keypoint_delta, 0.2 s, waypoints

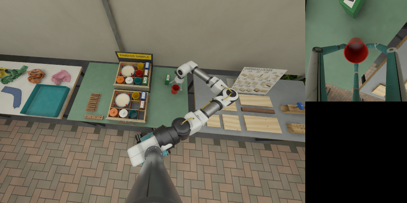R 243 954 527, 0 100 0, 99 0 -12, 72, tips 0 -42 199, 37 22 199, -37 22 199. Base. Camera 1082, 0 93 36, 100 0 0

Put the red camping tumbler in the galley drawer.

R500498501514500496486500499t500519497i475485494m525485494 B500499500
